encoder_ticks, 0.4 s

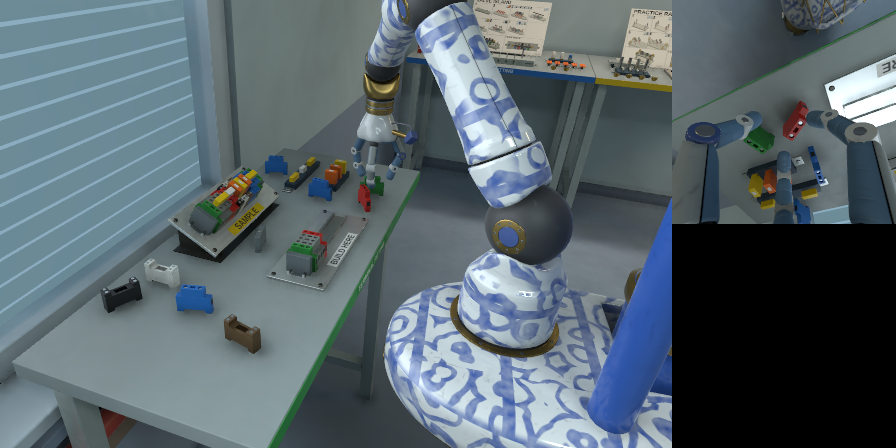R joints 32 34 -33 95 21 57 -101, 330 -404 78, -1 -1 -100, 87 49 -1, 58, tips 0 -37 147, 32 18 147, -32 18 147. Torso joints 508. Base. Camera 185 648 551, 19 -85 -49, -97 -23 4
2412,2440,1672,3132,2288,2691,894,58,0,-37,147,32,18,147,-32,18,147,508,0,0,2048

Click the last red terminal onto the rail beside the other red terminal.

2412,2445,1676,3137,2291,2681,893,58,0,-36,147,32,18,147,-32,19,147,508,0,0,2048
